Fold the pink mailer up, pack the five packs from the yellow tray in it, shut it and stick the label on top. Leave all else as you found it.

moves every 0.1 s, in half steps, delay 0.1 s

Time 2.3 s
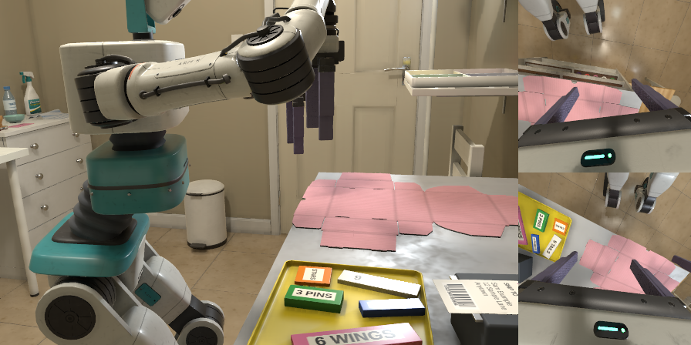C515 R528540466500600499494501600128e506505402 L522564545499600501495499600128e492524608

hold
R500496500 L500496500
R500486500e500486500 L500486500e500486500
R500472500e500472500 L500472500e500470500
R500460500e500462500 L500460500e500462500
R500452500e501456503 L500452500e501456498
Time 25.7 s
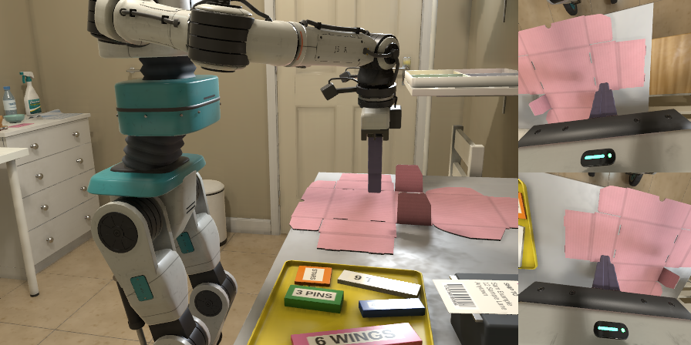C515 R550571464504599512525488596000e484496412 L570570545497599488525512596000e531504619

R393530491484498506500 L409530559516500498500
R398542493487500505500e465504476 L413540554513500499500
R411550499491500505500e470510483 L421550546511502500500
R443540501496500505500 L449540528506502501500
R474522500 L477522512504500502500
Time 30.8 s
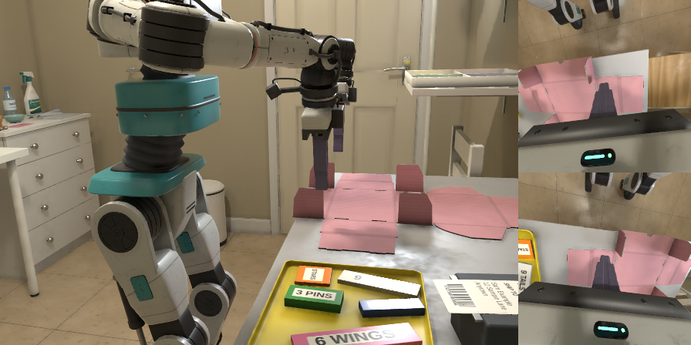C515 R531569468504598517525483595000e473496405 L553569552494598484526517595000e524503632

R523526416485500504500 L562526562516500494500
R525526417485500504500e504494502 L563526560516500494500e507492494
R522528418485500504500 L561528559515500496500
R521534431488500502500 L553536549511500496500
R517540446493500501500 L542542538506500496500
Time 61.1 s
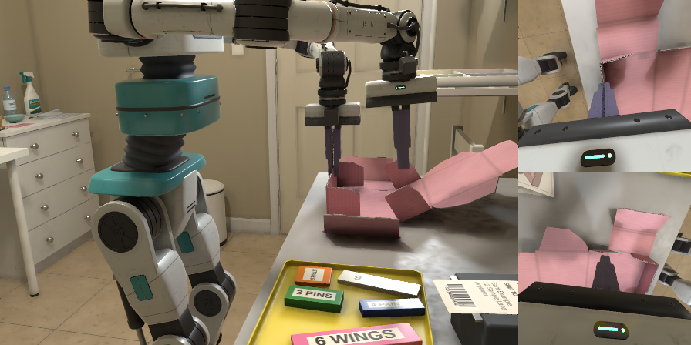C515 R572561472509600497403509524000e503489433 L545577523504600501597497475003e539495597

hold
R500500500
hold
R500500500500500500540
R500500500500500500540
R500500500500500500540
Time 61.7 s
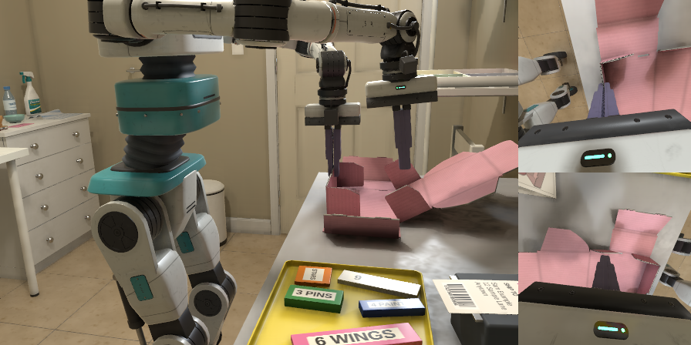C515 R572561472510599497403510524000e503489433 L545577523504600501597497475003e539495597

R500500500500500500540
R500500500500500500540
R500500500500500500538
hold
hold
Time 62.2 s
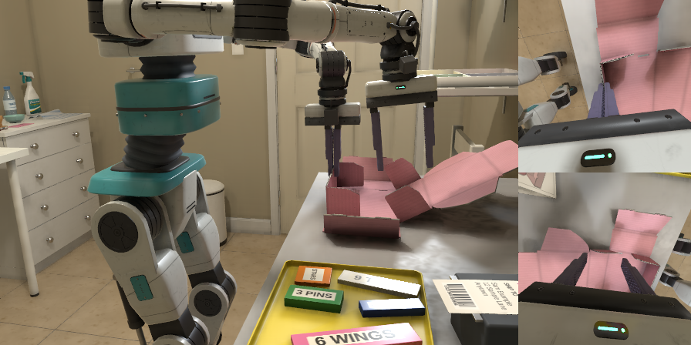C515 R572561472510599497403510524089e503489433 L545577523504600501597497475003e539495597

R500504500
R500516500e500498500
R501532503
R501542503
R501548503
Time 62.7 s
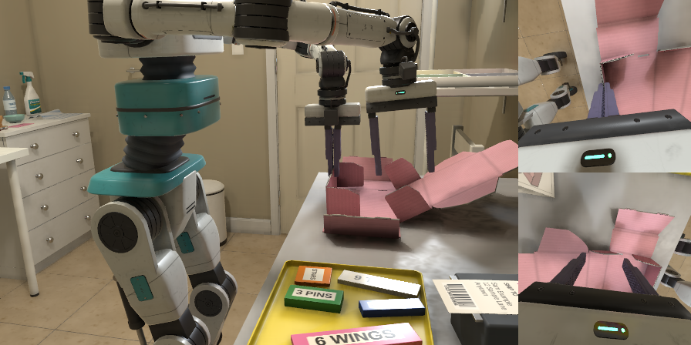C515 R572564472510599497403510524089e503489433 L545577523504600501597497475003e539495597

R499546502
R497540503
R488530503
R481522505502500501500
R480510506501502503500
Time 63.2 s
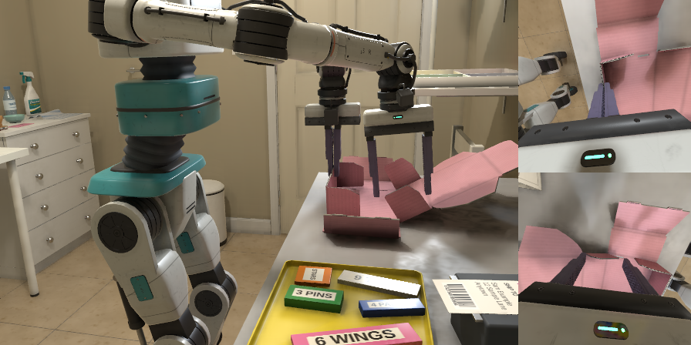C515 R571575473510599497403510523089e502495434 L545577523504600501597497475003e539495597

R479502508501500507500
R479498508501500507500
R479498508501500507500
R480500506503500508500
R482502507
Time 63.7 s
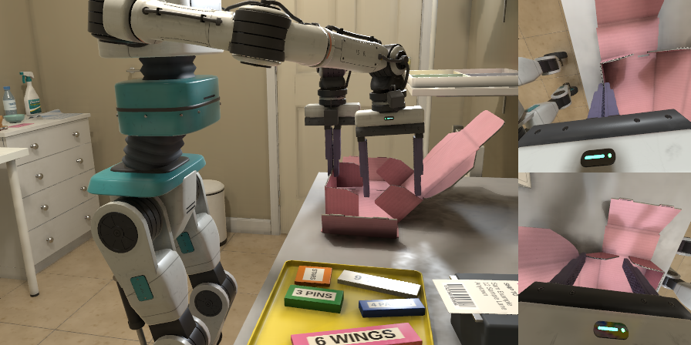C515 R566575474507600497403508524089e502495433 L545577523503600501597497474003e539495597

R484504506
hold
R492508503
hold
hold
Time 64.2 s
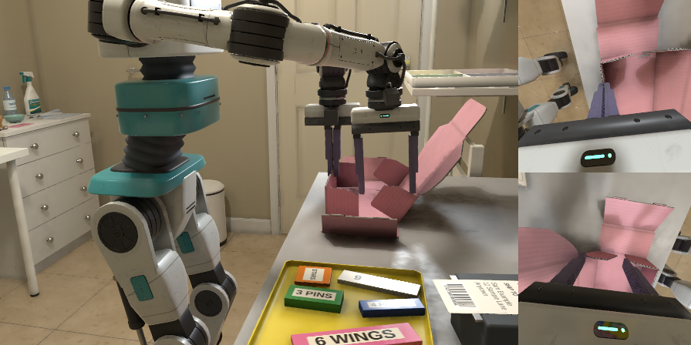C515 R564574475506600498403507524089e501495432 L545577523503600501597497474003e539495597

hold
R493508501500498504460 L503500499499498502500
R493508501500500504460 L503500499500498504500
R487508501502500505460 L503500499500498504500
R478508501502502505500 L503500499500498504500
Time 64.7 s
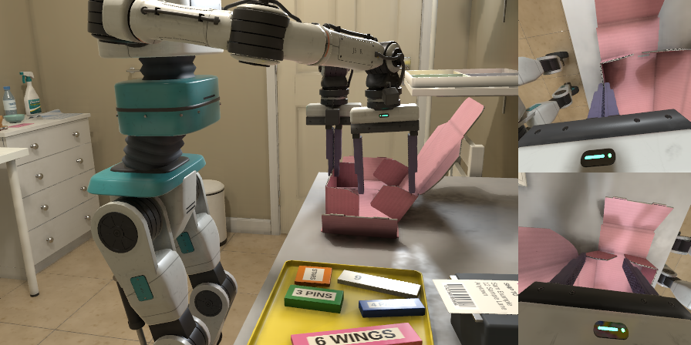C515 R564574475507600498403507525079e501495432 L545577523501600501597499474002e539496597

R468514504500502504476
R465520505499500502500
R465518505499500502500
R467516505499500502500e490500487
R470518504499500502500e493500491
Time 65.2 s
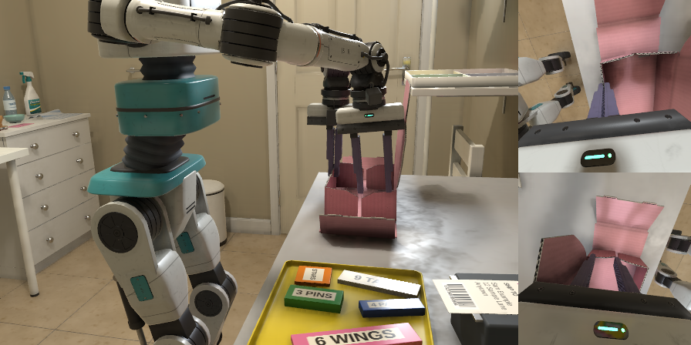C515 R558574477510599497404510525045e498495427 L545577523499600502596501474003e539496596

R474518504
R481516503500500504500
hold
hold
hold
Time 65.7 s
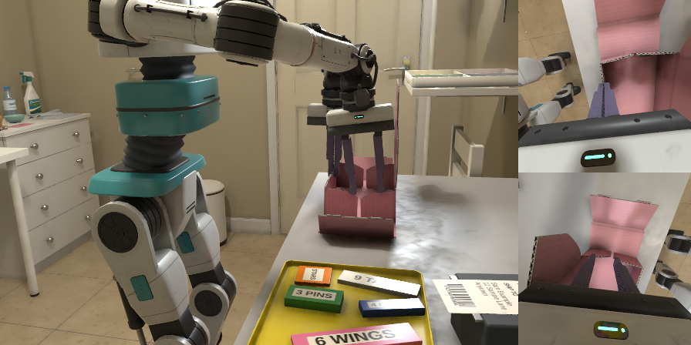C515 R555574477512599497404512525044e497494425 L545577523500600502596501474003e539496596

L503498497498496499528
hold
hold
hold
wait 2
L500496500
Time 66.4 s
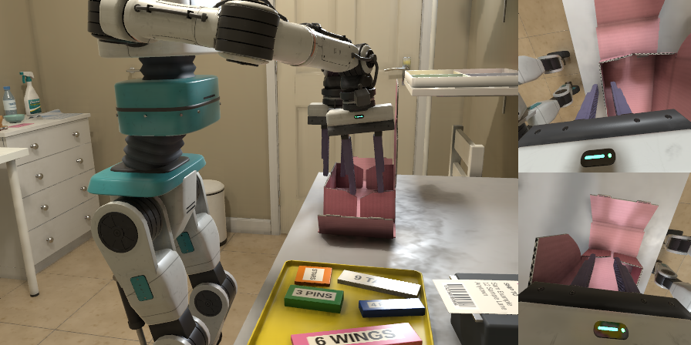C515 R555574478511599497404512525044e497494425 L545577523500600502597500475031e539496596

L500484500
L502466501
L502450501
L503446508498492499500
L505454524494478498500e497472542
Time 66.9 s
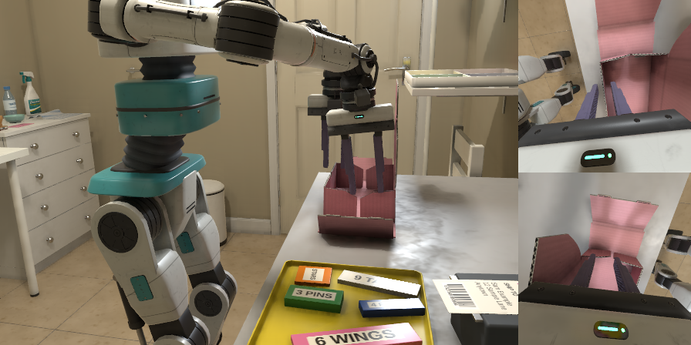C515 R555574478511599497404512525044e497494425 L545569523500600501597500476031e540491598

L508458541489462495500
L513452556486448492500
L521456568484440491500
L528470575482438490500
L536492579482438490500
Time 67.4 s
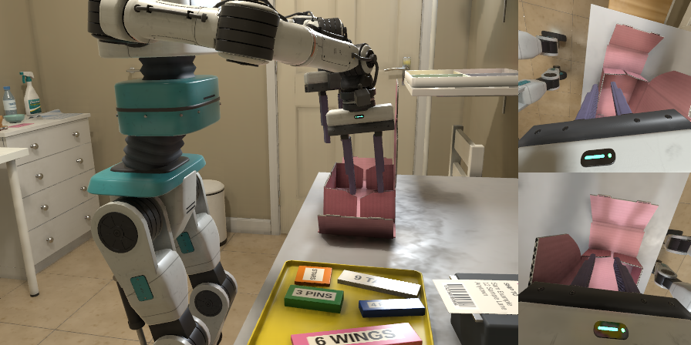C515 R555574478511599497404512525044e497495425 L549556538510599490598492521031e533486623

L543508577484438491500
L546518579485440489500
L547522582485440489500e443506571
L547522583484440491500e442504564
L547520583482440490500e445502552
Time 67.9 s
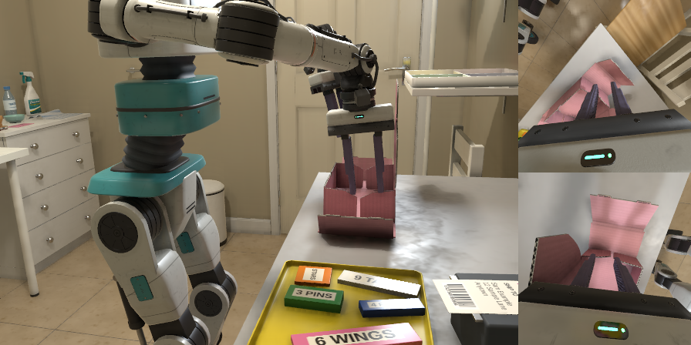C515 R555574478511599497404512525044e497494425 L560559558525596485573491568031e521488640

L548528580485442489500
L549542573487446490500
L544560554491458492500
L533576525493480495500
L522568505498494499500
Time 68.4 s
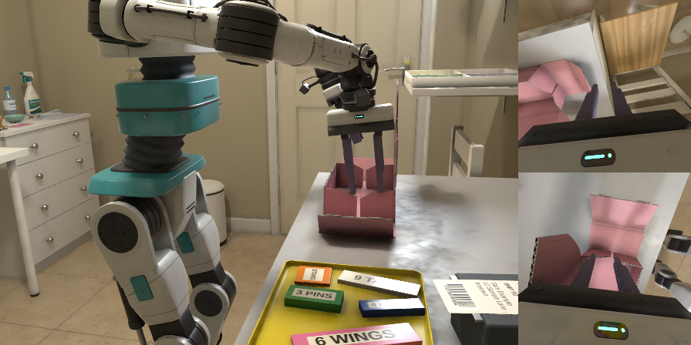C515 R555574478511599497404512525044e497495425 L572569578540591489529498596031e510491650

L512542498
L506518496
L502506496
hold
hold
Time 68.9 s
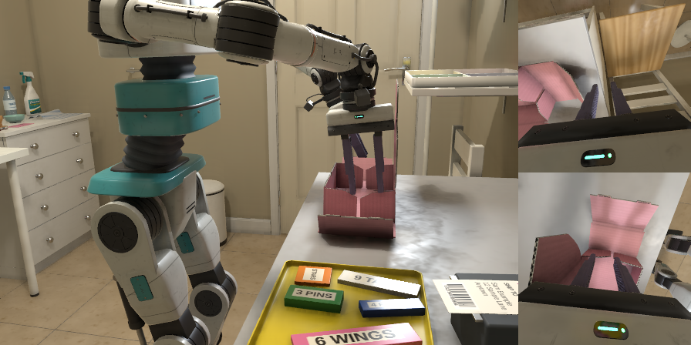C515 R555574478511599497404512525044e497494425 L576579578541591490526499596031e512495648

hold
L494520478505500498516
L488536458508500497500
L484526445496500500500
L485506443478500506500
L484490447467500510500e492492509
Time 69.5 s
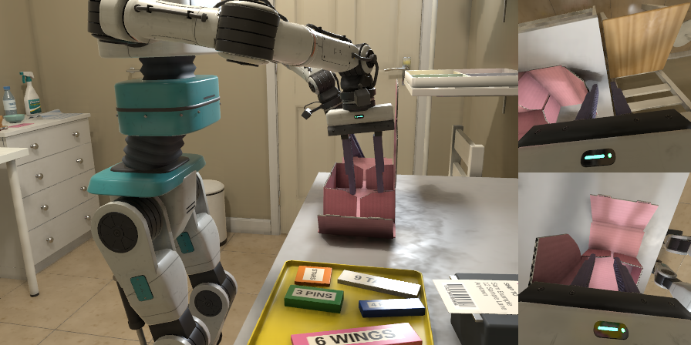C515 R555574477511599497404512525044e497494425 L573584571542590491526498596030e516499643

L483486453465502511500
L489476460465502511500
L491468461465500511500
L490472452464500508500
L487482444464500508500
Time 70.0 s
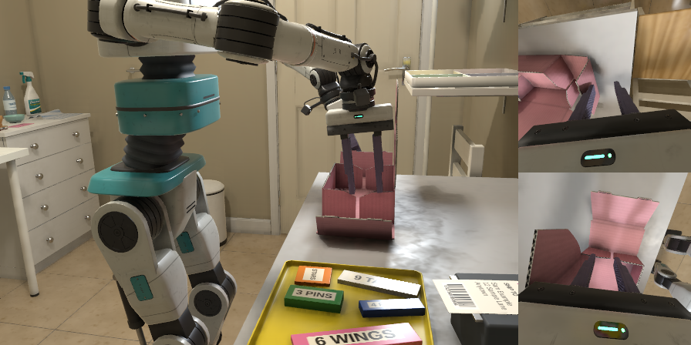C515 R554574477511599496404511525044e497494425 L570578559533586462525531592046e512497647

R496516500 L488490438466500509500
L487492435466500509500
L485492439470500509500
L486490448477500508500
L485490454490500502500
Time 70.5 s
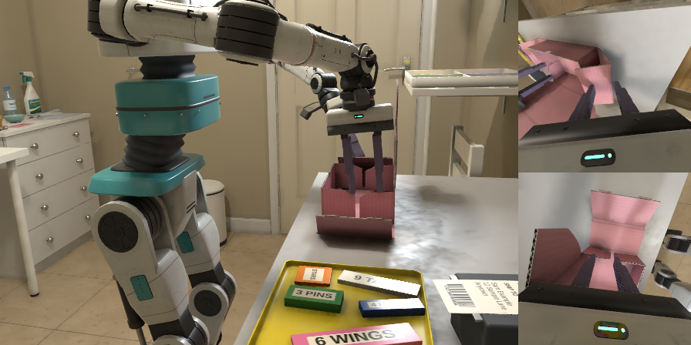C515 R554574478511599497404511525043e497494426 L566574544527573437521560577047e511500647

L484494456507502499500e525504478
L488498458522502494500
L491504461532500492500
L494520473536500492500
L498532484537500490500
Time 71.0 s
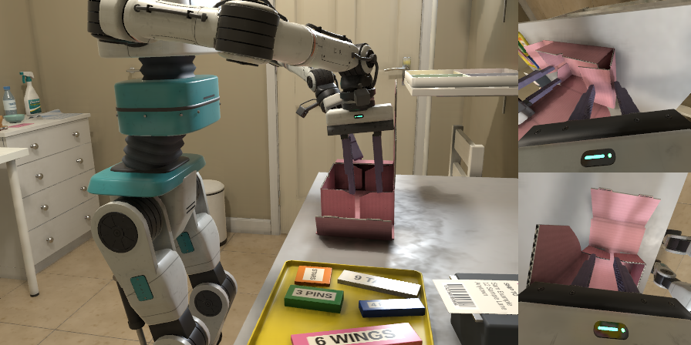C515 R554574478510599497404511525044e497494426 L562572532528577443523552582047e518502639

L501536494537498490500
L501534498537498490500
L500544504541500492500
L502554510543500492500
L504560517539498495500e528512431
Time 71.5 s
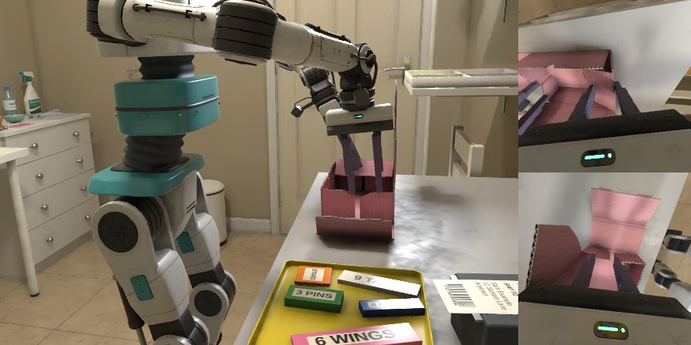C515 R554574478511599497404512525043e497495426 L562575529538587469527521594047e528505624

L509546530535496495500
L509542534525496498500
L509542534520496500497
R497514501
hold
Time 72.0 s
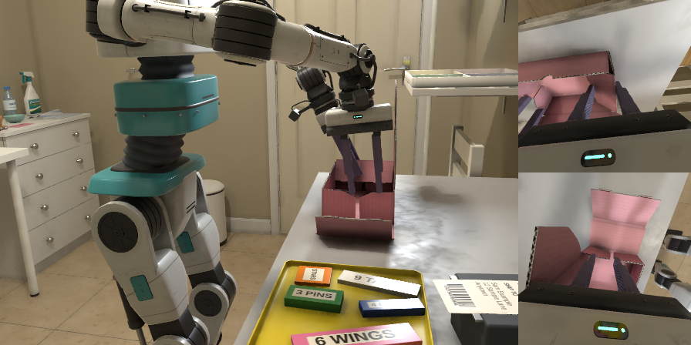C515 R554574477511599497404512525044e497495425 L561578527542589482528506596049e532506614

hold
hold
hold
hold
R497516501
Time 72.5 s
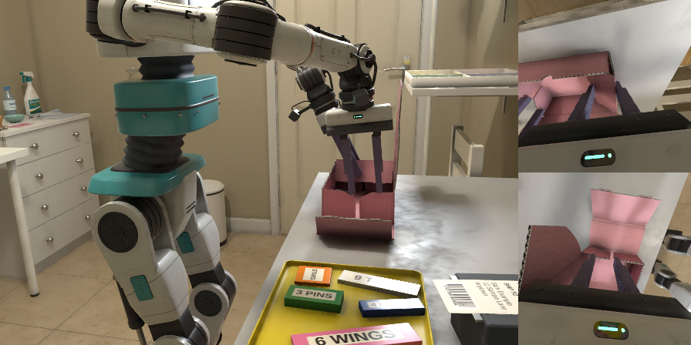C515 R554574477511599497404512525044e497495426 L561578527542589483528505596048e532506614

hold
hold
hold
hold
hold
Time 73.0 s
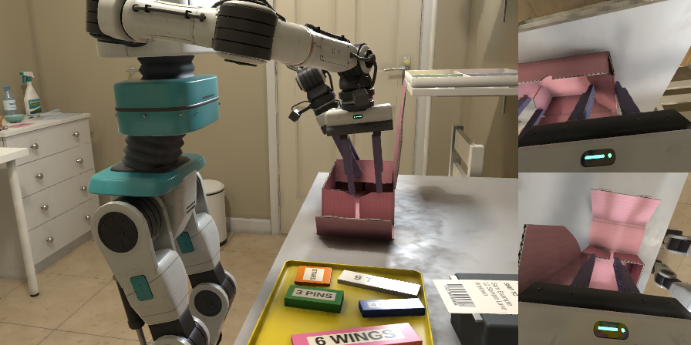C515 R554574477511599497404512525044e497495425 L561578527542589483528505596048e533506614

hold
hold
L506530527513496501500
L505520519508498501500
L504510511504500500500
